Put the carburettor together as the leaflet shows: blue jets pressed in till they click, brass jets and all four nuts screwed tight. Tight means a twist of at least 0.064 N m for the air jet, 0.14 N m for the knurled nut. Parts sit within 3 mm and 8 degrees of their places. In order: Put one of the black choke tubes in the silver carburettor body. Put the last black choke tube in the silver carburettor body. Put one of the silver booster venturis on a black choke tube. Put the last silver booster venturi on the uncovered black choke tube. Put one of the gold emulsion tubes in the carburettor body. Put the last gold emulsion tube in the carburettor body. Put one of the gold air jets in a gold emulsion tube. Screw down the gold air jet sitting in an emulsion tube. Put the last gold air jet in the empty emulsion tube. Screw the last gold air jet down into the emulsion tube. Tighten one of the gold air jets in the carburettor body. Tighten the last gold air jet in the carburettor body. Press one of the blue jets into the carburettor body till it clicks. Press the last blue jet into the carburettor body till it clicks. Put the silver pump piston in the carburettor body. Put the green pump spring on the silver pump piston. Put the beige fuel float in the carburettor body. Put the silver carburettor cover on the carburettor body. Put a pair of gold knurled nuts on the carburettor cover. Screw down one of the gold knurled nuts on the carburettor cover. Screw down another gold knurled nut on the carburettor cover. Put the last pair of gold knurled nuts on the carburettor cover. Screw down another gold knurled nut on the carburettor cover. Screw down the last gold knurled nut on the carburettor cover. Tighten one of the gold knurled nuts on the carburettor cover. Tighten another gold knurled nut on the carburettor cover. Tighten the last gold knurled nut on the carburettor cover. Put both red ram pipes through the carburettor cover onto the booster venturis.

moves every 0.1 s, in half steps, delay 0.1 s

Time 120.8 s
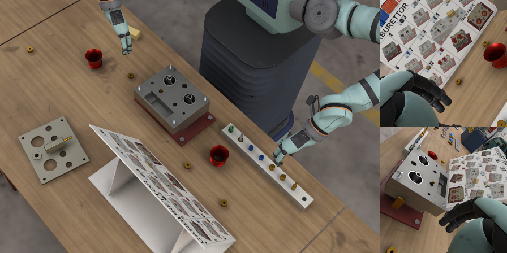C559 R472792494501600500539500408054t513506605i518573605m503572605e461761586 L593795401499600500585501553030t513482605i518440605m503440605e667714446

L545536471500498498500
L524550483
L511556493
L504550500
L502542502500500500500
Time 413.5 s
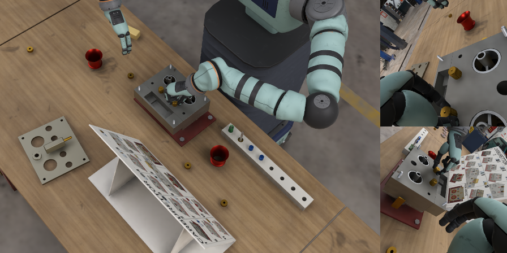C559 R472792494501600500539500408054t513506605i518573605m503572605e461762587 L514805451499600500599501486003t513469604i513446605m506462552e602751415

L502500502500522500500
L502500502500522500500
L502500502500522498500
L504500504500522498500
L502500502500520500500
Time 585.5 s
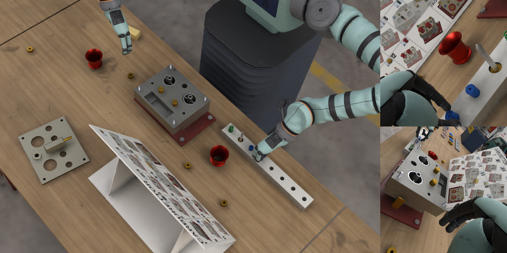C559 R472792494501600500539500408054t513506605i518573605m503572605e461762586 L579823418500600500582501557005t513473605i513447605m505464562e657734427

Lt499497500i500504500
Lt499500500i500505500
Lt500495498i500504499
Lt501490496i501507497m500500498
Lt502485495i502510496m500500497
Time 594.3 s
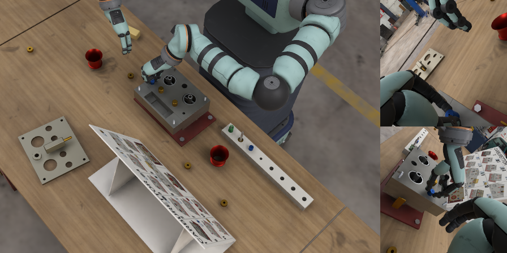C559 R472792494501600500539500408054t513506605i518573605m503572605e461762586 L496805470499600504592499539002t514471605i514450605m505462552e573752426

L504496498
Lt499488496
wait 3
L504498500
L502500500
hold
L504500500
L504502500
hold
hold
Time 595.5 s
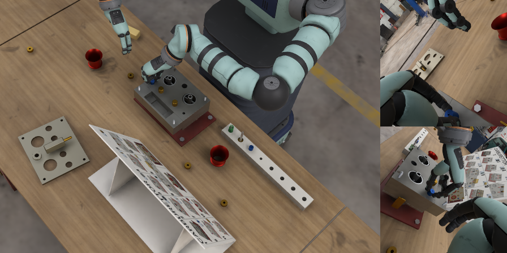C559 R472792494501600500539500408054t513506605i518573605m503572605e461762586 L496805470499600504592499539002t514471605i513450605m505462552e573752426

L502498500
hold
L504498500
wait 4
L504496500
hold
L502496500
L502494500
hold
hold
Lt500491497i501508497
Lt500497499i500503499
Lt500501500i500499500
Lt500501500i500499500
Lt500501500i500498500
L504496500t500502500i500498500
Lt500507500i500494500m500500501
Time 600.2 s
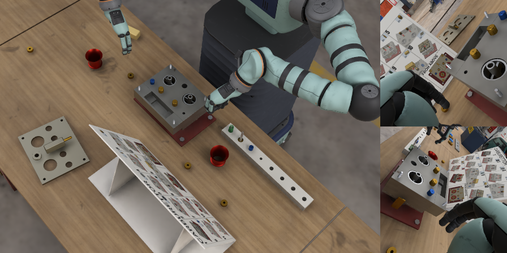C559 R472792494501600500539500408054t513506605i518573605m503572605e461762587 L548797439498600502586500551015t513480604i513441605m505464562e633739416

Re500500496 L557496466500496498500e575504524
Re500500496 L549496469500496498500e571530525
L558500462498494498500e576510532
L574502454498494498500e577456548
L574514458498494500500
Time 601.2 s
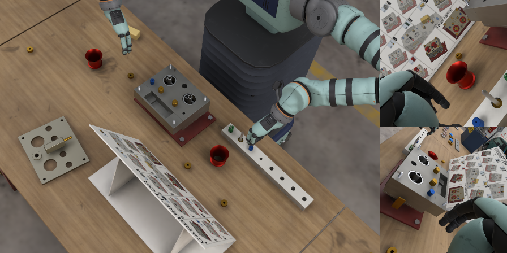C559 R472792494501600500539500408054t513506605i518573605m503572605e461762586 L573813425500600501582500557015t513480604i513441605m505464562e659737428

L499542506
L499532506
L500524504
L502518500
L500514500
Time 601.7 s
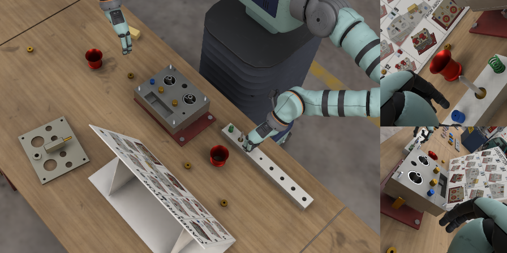C559 R472792494501600500539500408054t513506605i518573605m503572605e461762586 L572822425500600500582500557015t513480604i513442605m505464562e658746426

L500508502
L502502504
L502500504
hold
hold
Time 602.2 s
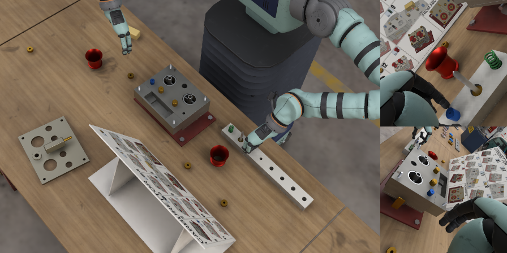C559 R472792494501600500539500408054t513506605i518573605m503572605e461762586 L572824425500600500582500557015t513480604i513442605m505464562e658748426

hold
hold
hold
L498496502
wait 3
L500496504t500496500i500503500
L498496504
Lt500496500i500504500
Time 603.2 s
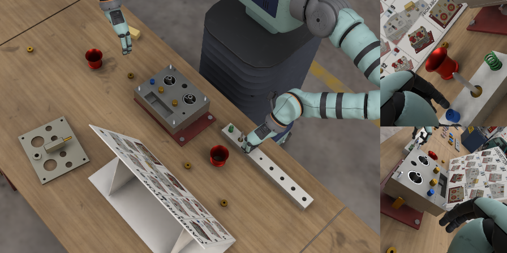C559 R472792494501600500539500408054t513506605i518573605m503572605e461762586 L572824426500600500582500557013t513479604i513443605m505464562e657748426

Lt500496500i500504500
hold
Lt500497500i500504500
Lt500497500i500504500
Lt500497500i500504500
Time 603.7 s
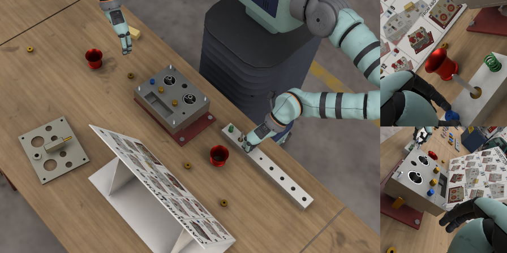C559 R472792494501600500539500408054t513506605i518573605m503572605e461762586 L572824426500600500582500557006t513474604i513448605m505464562e657748426

Lt499498500i500504500
Lt500499500i500501500
Lt501494498i501505498m500500499
Lt501489496i502509496m500500497
Lt501488496i502511496
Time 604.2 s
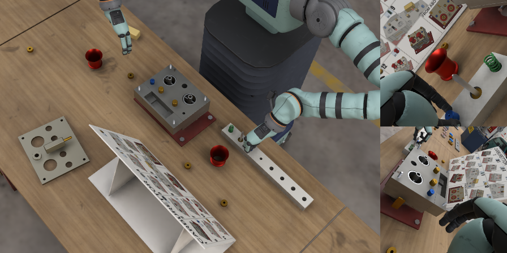C559 R472792494501600500539500408054t513506605i518573605m503572605e461762586 L572824426500600500582500557003t513473604i513450605m505464562e657748426

Lm500500497
L500496504m500500497
L500490504
L502482502m500500497
L502476502
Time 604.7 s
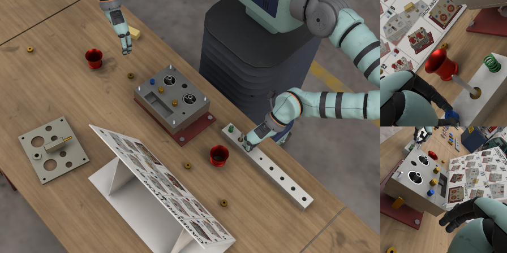C559 R472792494501600500539500408054t513506605i518573605m503572605e461762586 L572823426500600500582500557002t513472604i514451605m505463557e657747426

L500474504
L500472502m500500498
L502470502
L500460500
L498448500m500499498
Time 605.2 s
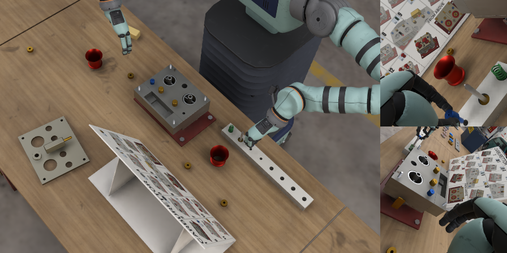C559 R472792494501600500539500408054t513506605i518573605m503572605e461762586 L572816426500600500582500557002t513472604i514451605m505463555e658740427

L500438502
L500430504e512464517
L493426507e511484513
L483428510500502500500e502502502
L455446515500504500500e477570468
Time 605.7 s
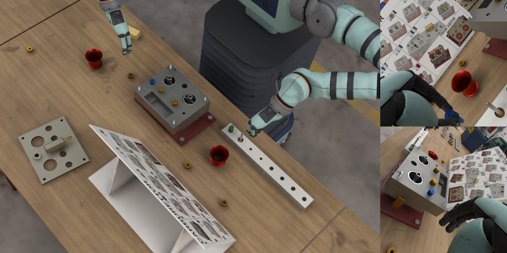C559 R472792494501600500539500408054t513506605i518573605m503572605e461762586 L570798427500600500582500557003t513472604i514451605m505462553e660732430

L424474526500508502500
L407492532500512500500
L401496532500512500500
L403494534498512500500
L405494536498512500500
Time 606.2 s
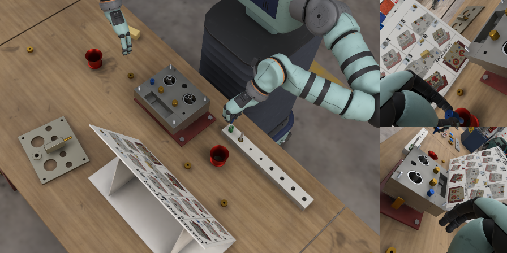C559 R472792494501600500539500408054t513506605i518573605m503572605e461762586 L548793434500600501587500549003t513472604i514451605m505462553e633759416

L415496535500510502500
L425500532500510502500
L434500525498508502500
L442500522500506502500
L455506517500504502500t502490497
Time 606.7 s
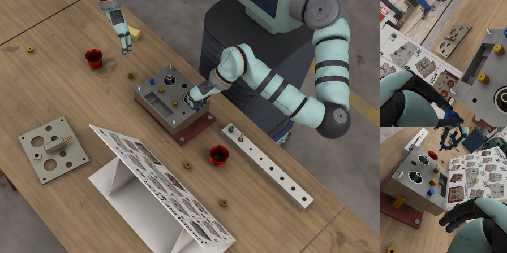C559 R472792494501600500539500408054t513506605i518573605m503572605e461762587 L526793442500600500591500541003t513472604i514451605m505462553e609765416

L471516511
L486520505500502502500
L498518502
L502512500e503522506
L502508500
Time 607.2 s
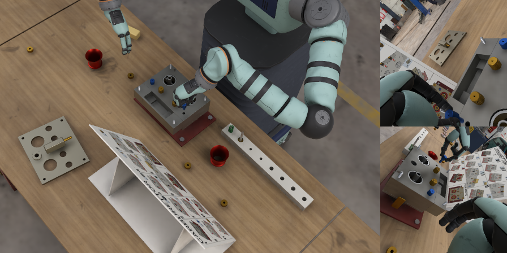C559 R472792494501600500539500408054t513506605i518573605m503572605e461762587 L520798444500600500592500539003t513472604i514451605m505462553e605770418

hold
hold
hold
hold
L504498500
hold
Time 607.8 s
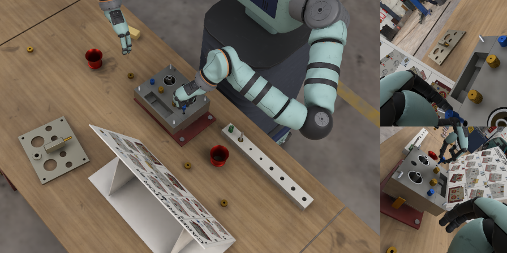C559 R472792494501600500539500408054t513506605i518573605m503572605e461762587 L520799444500600500592500539003t513472604i514451605m505462553e605771418

hold
L504502500500500502500
L504506500498500504500
L504504500498500504500
L504502502
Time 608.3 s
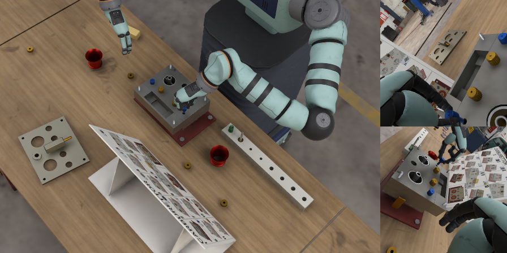C559 R472792494501600500539500408054t513506605i518573605m503572605e461762587 L520800444497600500592503539003t514472604i514451605m505462553e607773418

L502500502500500502500
hold
L502496502
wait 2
L502500502
L502504502
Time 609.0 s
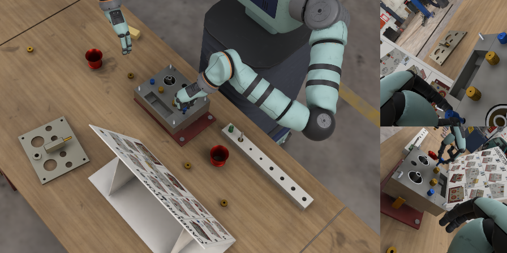C559 R472792494501600500539500408054t513506605i518573605m503572605e461762587 L520801444497600500592503539003t514472604i514451605m505462553e607773418

L500506500
L502506500
L502504500
L502504502
L502506502
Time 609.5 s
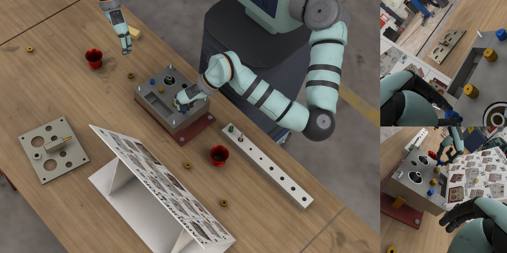C559 R472792494501600500539500408054t513506605i518573605m503572605e461762587 L520803444497600500592503539003t514472604i514451605m505462553e608775419

L502506500
L502506500
L502504502
L502504502
L502504500
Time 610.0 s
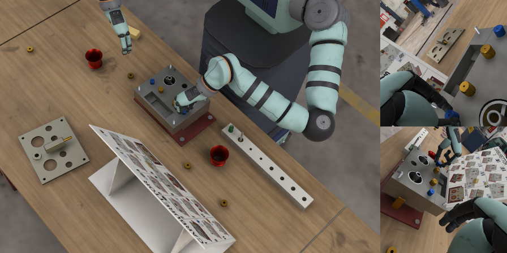C559 R472792494501600500539500408054t513506605i518573605m503572605e461762587 L520805444497600500592503539003t514472604i514451605m505462553e608776419

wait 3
L502500500
L502498500
L502496500
hold
L502496500
L502494502
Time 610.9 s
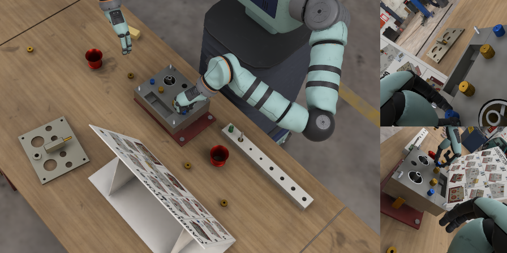C559 R472792494501600500539500408054t513506605i518573605m503572605e461762586 L520805444497600500592503539003t514472604i514451605m505462553e608776419

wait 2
Lt501492498i500508498
Lt500497499i500503499
Lt500501500i500499500
L502494500t500501500i501499500
Lt500502500i500498500
Lt500502500i500498500
Lt500505500i500495500m500500501
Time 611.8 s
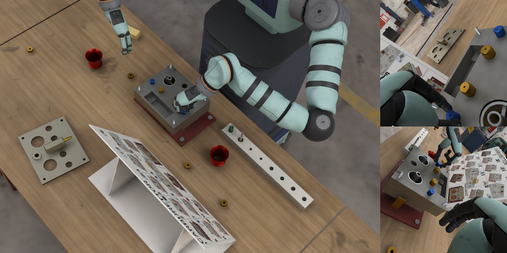C559 R472792494501600500539500408054t513506605i518573605m503572605e461762587 L520804444497600500592503539006t514474604i514449605m506462553e608776419

Li500495500m500500502
Li499495500m500502506
Lt499502500m500502506
Lm500501506
Lm500499504
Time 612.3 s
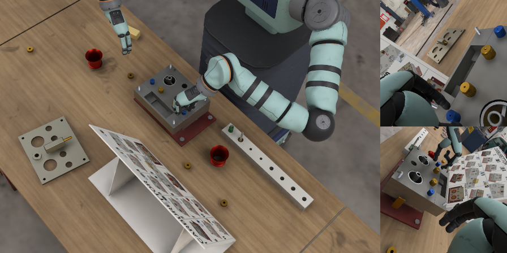C559 R472792494501600500539500408054t513506605i518573605m503572605e461762587 L520804444497600500592503539013t513479604i513442605m506464558e608776419

hold
hold
L502490502m500500501
L502480502
L506468501
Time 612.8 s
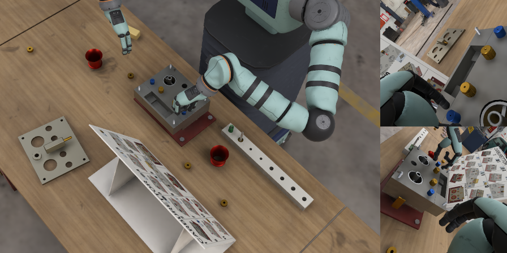C559 R472792494501600500539500408054t513506605i518573605m503572605e461762587 L520803444497600500592503539014t513479604i513442605m506463562e608775419

L514462501
L532472497500504500500
L551490491500508498500
L571502485500512498500
L584506479502514498500
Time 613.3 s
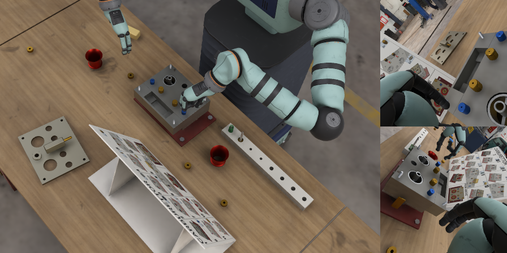C559 R472792494501600500539500408054t513506605i518573605m503572605e461762587 L528798442497600500594503535014t513479604i513442605m506464562e619769417

L592506474500514498500
L594506472500514498500
L590508477502514498500
L585510481500514496500e598450532
L571520487500510498500
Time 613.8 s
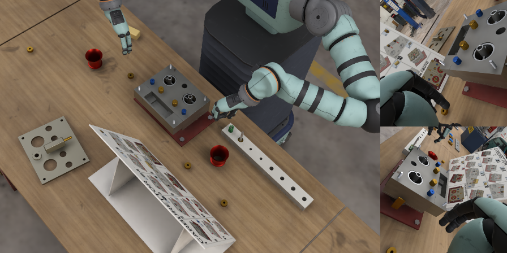C559 R472792494501600500539500408054t513506605i518573605m503572605e461762587 L553800435498600500598502522014t513479604i513442605m506464562e650758422

L555532492500506498500
L538540498500504498500
L522542500
L510536501
L506528503
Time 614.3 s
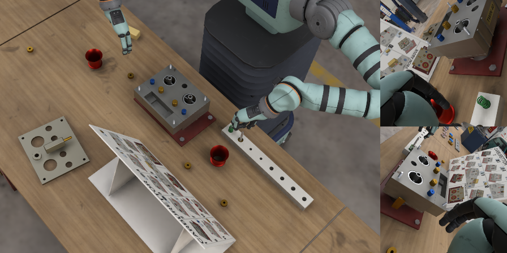C559 R472792494501600500539500408054t513506605i518573605m503572605e461762586 L564811434499600500599501517014t513479604i513442605m506464562e659756427

L504520504
L502516502
L502510500
L502506500
hold
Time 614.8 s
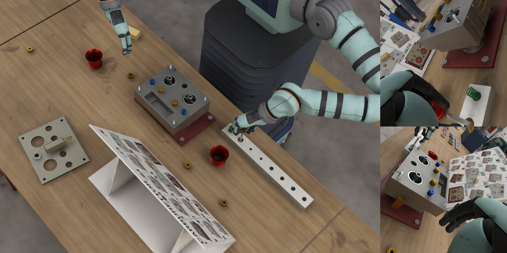C559 R472792494501600500539500408054t513506605i518573605m503572605e461762586 L565816434499600500598501517014t513479604i513442605m506464562e660760428

hold
L500496502
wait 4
L500496504
hold
L500498502
hold
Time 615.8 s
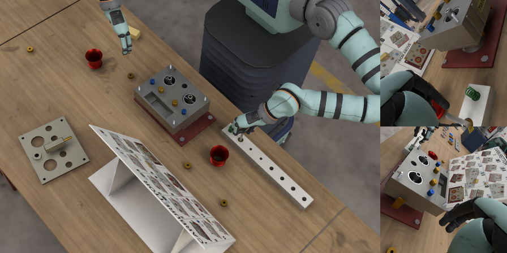C559 R472792494501600500539500408054t513506605i518573605m503572605e461762586 L564816434499600500598501517014t513479604i513442605m506464562e659760428

hold
Lt500496500i500505500
L502500502
Lt500496500i500505500
Lt500496500i500506500
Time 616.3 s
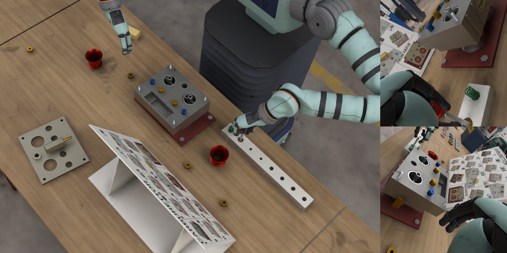C559 R472792494501600500539500408054t513506605i518573605m503572605e461762586 L564817434499600500598501517008t513476604i513446605m506464562e659761428

L500496500i501505500
Lt500496500i501506500
Lt500496500i501506500
Lt500496500i501506500
Lt500496500i501506499
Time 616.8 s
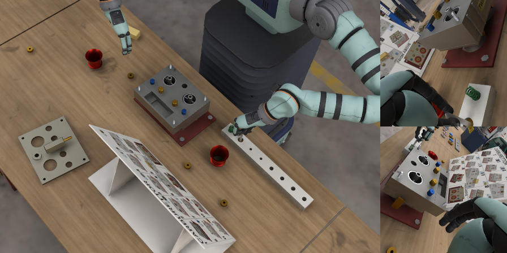C559 R472792494501600500539500408054t513506605i518573605m503572605e461762586 L564816434499600500598501517000t513471604i514454606m506464562e659761428

Lt500499500i500503499
Lt501494498i501506497m500500499
Lt501490496i501509496m500500497
hold
Li502510497m500500497
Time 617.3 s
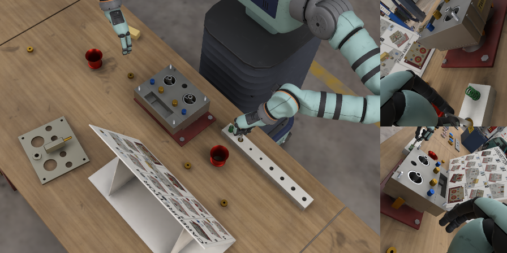C559 R472792494501600500539500408054t513506605i518573605m503572605e461762586 L564817434499600500598501517000t513470604i514455605m506463560e659761428

Li502510497m500500497
L500490502
L500482502m500500497
L502476502
L504474502
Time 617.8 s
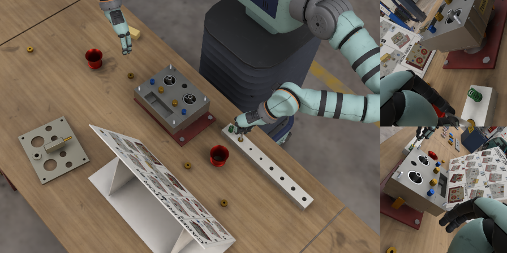C559 R472792494501600500539500408054t513506605i518573605m503572605e461762586 L564814434499600500598501517000t513470604i515456606m506463556e659758428

L502474502m500500498
L502474502
L500466502
L498456504t502491497m500499499
L489448513
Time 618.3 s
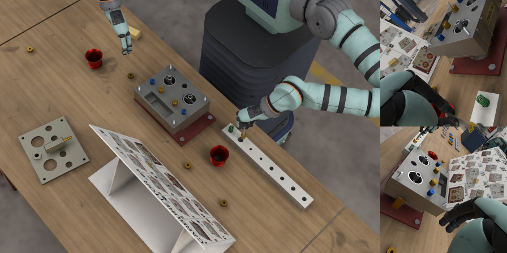C559 R472792494501600500539500408054t513506605i518573605m503572605e461762586 L564805434499600500598501517000t512470604i515456606m506463554e659750427

L476440523
L463438534
L450442541
L442444542
L438450543
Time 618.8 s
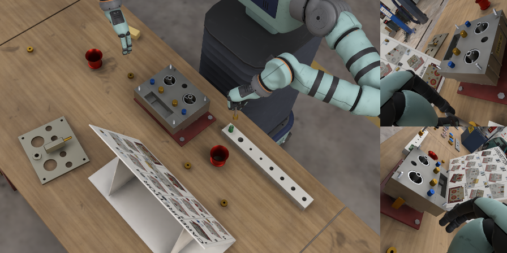C559 R472792494501600500539500408054t513506605i518573605m503572605e461762586 L553790443500600500598500518000t513470604i515456606m506462553e644753419

L437466549
L437484555500498502500
L436490557500496502500
L436490557500496502500
L437490555e390510505
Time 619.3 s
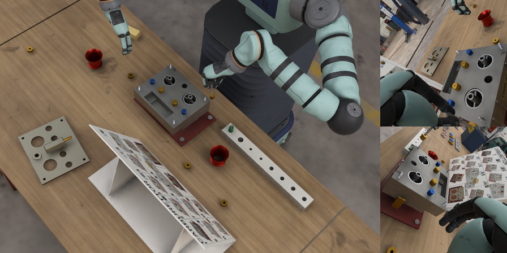C559 R472792494501600500539500408054t513506605i518573605m503572605e461762586 L535785457499600500598501520000t513470604i515456606m506462553e613757414

L441494550500498500500t503491498m500500499e399508512
L450496545500496500500e415504515
L460498538
L471508527
L482516518
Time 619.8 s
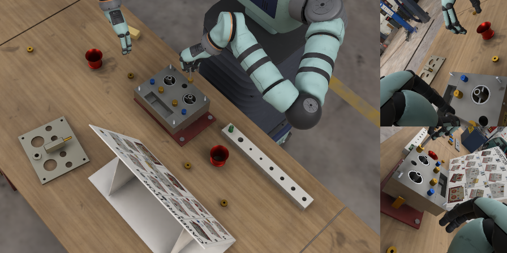C559 R472792494501600500539500408054t513506605i518573605m503572605e461762587 L521786468500600500598500522000t514470604i515456606m506462552e592758418

L493518509
L500516502
L504512500
L504506500
hold
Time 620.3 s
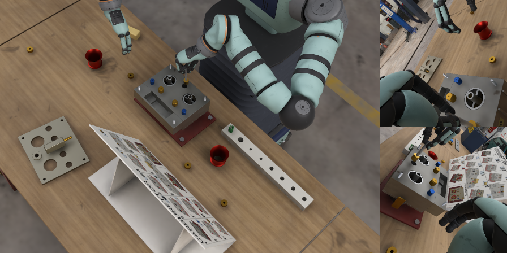C559 R472792494501600500539500408054t513506605i518573605m503572605e461762587 L520791469500600500598500522000t514470604i515456606m506462552e591762419

L502498502
hold
L502498502500498500500
hold
hold
